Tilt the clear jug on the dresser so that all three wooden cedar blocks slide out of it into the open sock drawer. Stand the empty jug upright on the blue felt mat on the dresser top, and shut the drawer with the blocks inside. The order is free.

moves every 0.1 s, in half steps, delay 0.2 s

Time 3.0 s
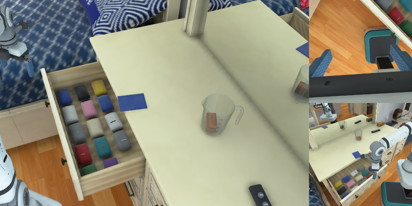C550 R386714463500600499593499464110e402635373

hold
R502500500
R506500499500500500496
R512498498502500500500
R516498497502500500496
R524498495504500499500
R533498493504500497497
R543498491505500497500
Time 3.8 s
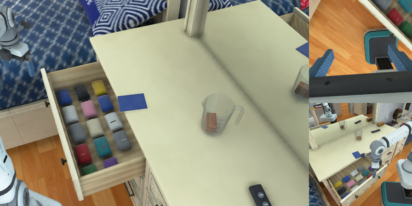C550 R388714463501600500593500464102e403635372

R551498492505500497496
R561498490506500499500
R567498488507500496496
R574500485509500496500
R580500484509500496496
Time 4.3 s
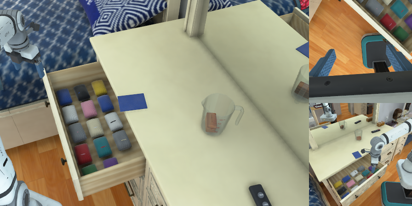C550 R399714461502600505593500464095e406633367

R590500482511500496500
R598500480511500496496
R603500477513500493500
R609500476513500493497
R610500478513500493500
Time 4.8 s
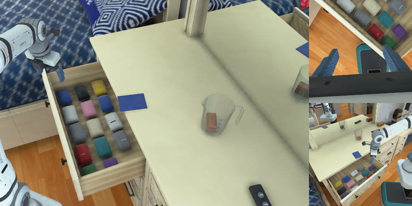C550 R421714457505599514593500464083e410631358

R608500478513500493496
R606500478515498493500
R605500474515498493496
R607502472515500493500
R609506474515500493496
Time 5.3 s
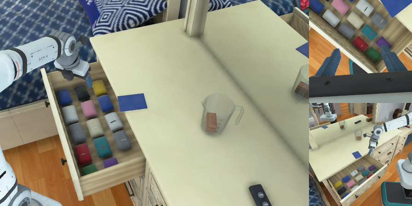C550 R449714451510596526594500465076e412631352

R609504476517498492500
R607504474517498492496
R605504474515498493500
R603506475515498495497
R605508474517498494500
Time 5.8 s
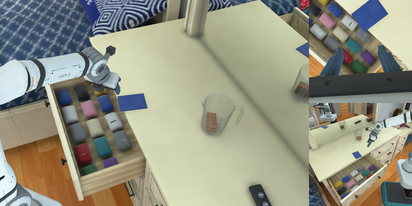C550 R476715444514591539594500466064e415631351

R605510472519498492496
R602508471519498492500
R603508473517498492496
R603510473517498494500
R603510473519498494496
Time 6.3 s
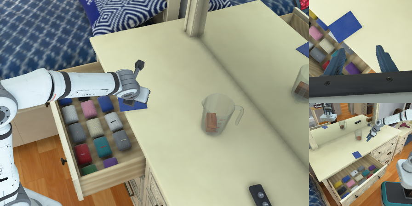C550 R503717437517583553595500469057e425632354

R602510471519498492500
R605508472519498492496
R603510473521496494500
R603514473521496494496
R601516473521496494500
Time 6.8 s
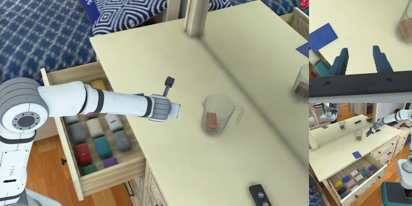C550 R529719430520572566596500471045e441637357

R601516475519498494497
R603516475521498494500
R603516477521496494496
R602518479521496494500
R600518481521496494496
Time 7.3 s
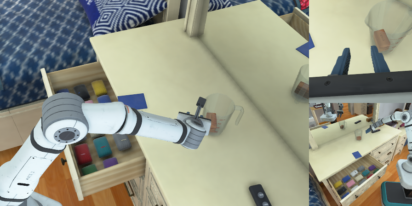C550 R556723424521558579597500474038e463648356

R595520485521498494500
R590520490520498496500
R582520500518498496500
R575520505516498497500
R563520510514498497500
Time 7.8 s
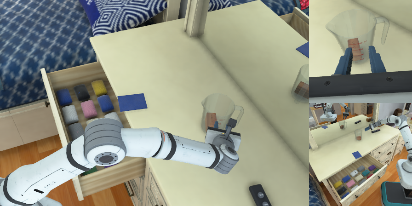C550 R581728419520542588598500478030e485667354

R554518515514498497500
R541518522511500496500
R530518525507500496500
R519512525506500499500
R513510522
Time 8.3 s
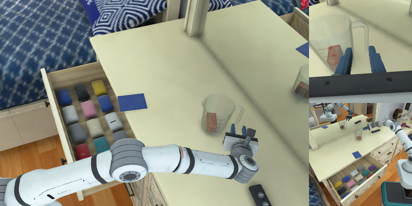C550 R596733422519531593598500480030e498688355

R508508517
R504504511502500500500
hold
R502502502
hold
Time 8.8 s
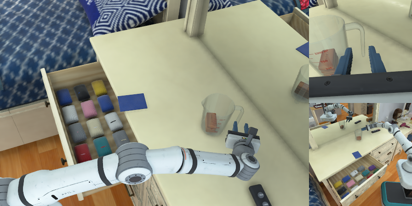C550 R599736427519529594598500481030e501696357

hold
R501500504
R502502508
R503504514
R504506520500502500500
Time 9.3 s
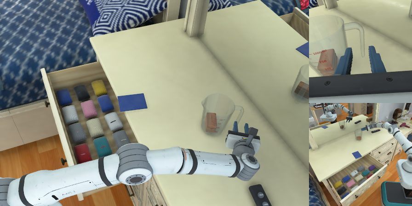C550 R600736428519528594598501481030e501696357

R505508525
R506512529
R508512529502500500500
R508510531
R506510529502502500500
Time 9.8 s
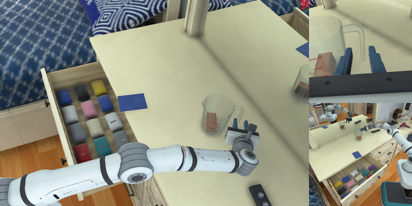C550 R601738433519528594598501480030e502700360

R506510529
R508510527
R508510529
R506510527502502498500
R505508524
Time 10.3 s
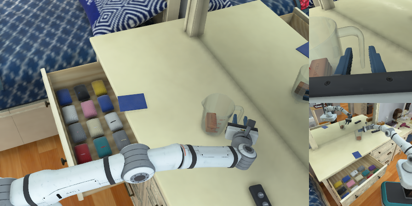C550 R603740441520527594598501479030e503708364

R505504515
R504504509
hold
R500500502
hold
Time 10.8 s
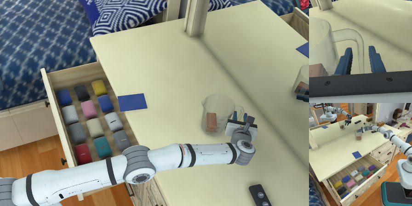C550 R604742446521526594598500478030e504714367

hold
R500498500500500500470
hold
hold
hold
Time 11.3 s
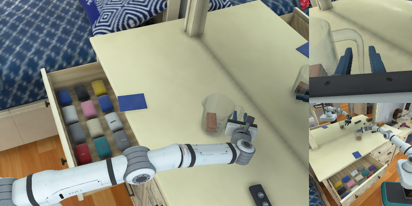C550 R604742446521526594598500478030e504715367

hold
R500504500
hold
hold
hold
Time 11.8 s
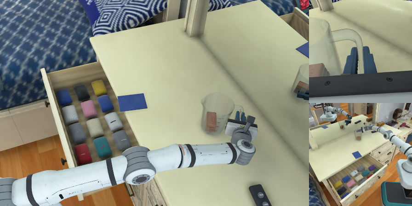C550 R604742446521526594598501479009e504715367

R500500502
R498494502
R498482502
R496468501
R490456500500502502500
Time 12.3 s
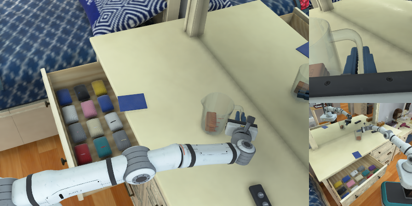C550 R604742446521526594598501479009e504714367

R482448500
R470444504500502502500
R462442506500504502500
R451446508
R440454508500504502500
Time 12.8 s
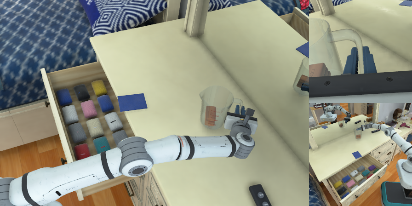C550 R601732447522526594597500477009e500700367

R435468509
R431476512498502502500
R427484513498502502500
R427488513
R426490515500502500500
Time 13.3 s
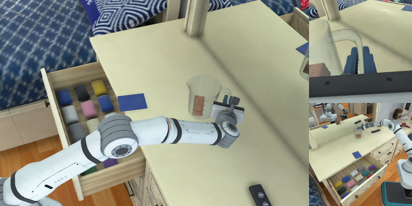C550 R586721449525526593597500474009e488676367

R426492517500502500500
R426494515500502502500
R427496513500502502500
R427496511500502502500
R425496513500502502500
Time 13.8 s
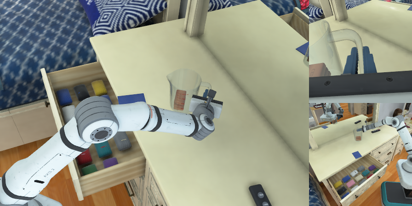C550 R567719453528526592596499471009e475660368

R425496513
R429498512500502502500
R437498511
R443498510
R453498508
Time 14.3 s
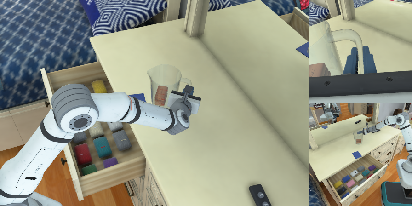C550 R548719456530527592595500469009e463651368

R463498508
R477498507
R486498503
hold
hold
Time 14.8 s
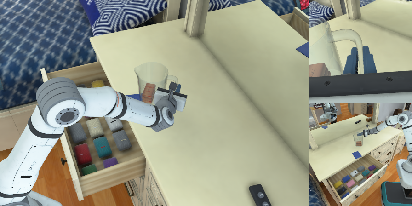C550 R537719458530527591595500469009e456646368

hold
hold
hold
R500498500502502502500
Re496504499
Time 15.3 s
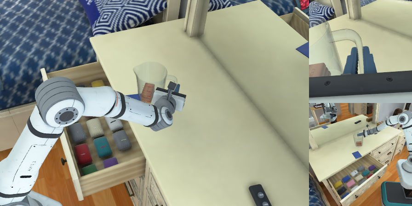C550 R537719459530527592595500469009e456646368

hold
Re493508495
Re491510496
Re491514494
Re489512494
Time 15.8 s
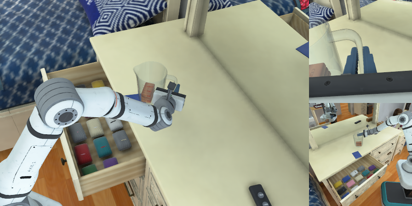C550 R537719459531526591595500468009e455647368

Re489514494
Re489516494
Re488518492
Re486520493
Re486522491
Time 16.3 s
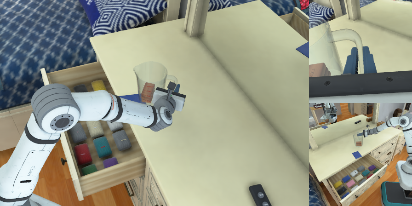C550 R537719459531526591595500468009e453651367

Re484524491
Re484526491
Re484528491
Re484530491
Re484532491
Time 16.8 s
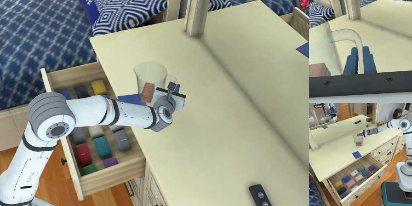C550 R537719459531526591595500468009e449657365

R500496500e484534491
Re484534491
Re486536493
Re486536493
Re486536493
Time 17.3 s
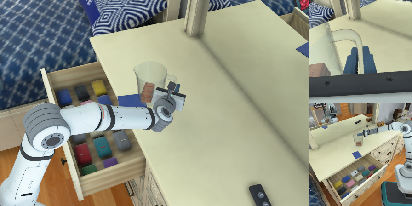C550 R537719459531526591595500468009e445666363

Re486536493
Re489538494
Re489538494
Re489538494
Re491538494
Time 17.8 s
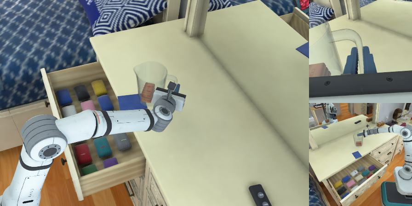C550 R537719459531526591595500468009e442675361

Re491540496
Re491540496
Re493540495
Re493540495
Re493542497
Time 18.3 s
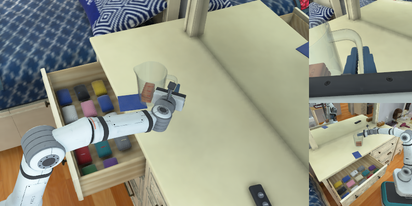C550 R537719459531526591595500468009e440685360

Re495542497
Re496542499
Re498542498
Re498542498
Re498542498
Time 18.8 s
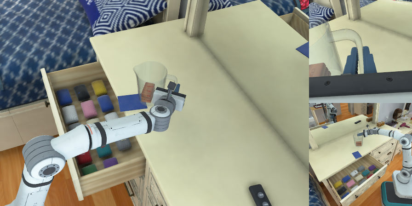C550 R537718459531526591595500468009e439696359

Re500542500
Re500544500
Re502544502
Re502544502
Re502544502
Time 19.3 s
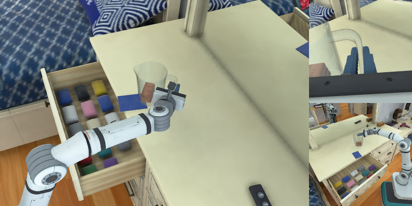C550 R537718459531526591595500468009e438707359

Re505546503
Re505546503
Re507546503
Re507540503
R498500498e507534503
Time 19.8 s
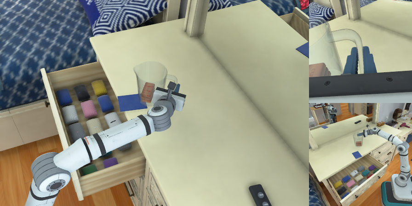C550 R537719459531526591595500468009e439718359

Re505530503
Re507528503
Re507526505
Re507522505
R500500500
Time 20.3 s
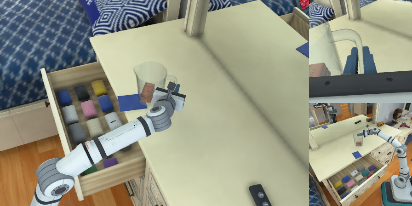C550 R537719459531526591595500468009e441727360

Re507516503
hold
Re505516503
hold
hold
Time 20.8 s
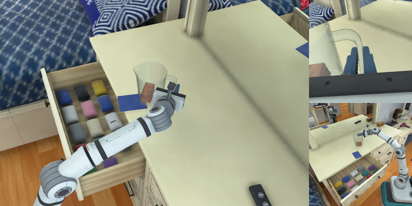C550 R537719459531526591595500468009e442732361

hold
hold
R498500498
R493500497500502500500
R489500498500506500500
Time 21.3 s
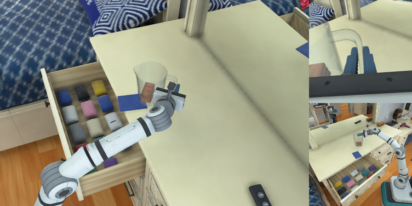C550 R537719459531526591595500468009e442733361

R484500499500508502500
R477500499500510502500
R473498497500512502500
R465500499500516502500
R459502500500518502500
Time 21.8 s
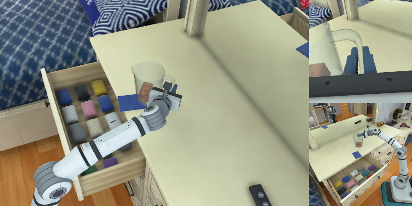C550 R534719458536526590593500463009e437730359

R451500500500522500500
R447500499500522500500
R447500499500522502500
R451500498500520502500
R457500499500516502500
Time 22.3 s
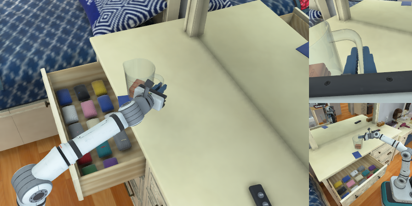C550 R523719459551526582585499448009e423726354

R463500497502512502500
R469500498502510502500
R471500500502510502500
R472502502500510502500
R471500500500510502500
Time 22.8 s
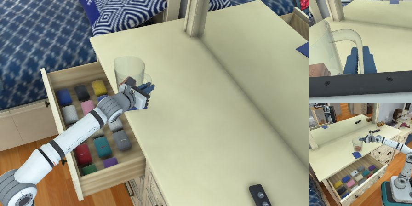C550 R513720458562525575577500436009e414725348

R471500500502510502500
R469500498502510502500
R469502498502510502500
R469502496500512500500
R464500495502512500500
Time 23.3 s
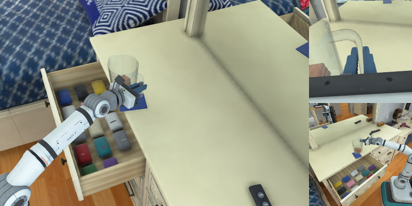C550 R505720458568525569571500430009e410725345

R458502496502512502500
R452502496502514502500
R443502493502518502500
R434504489502520502500
R428506488502520502500
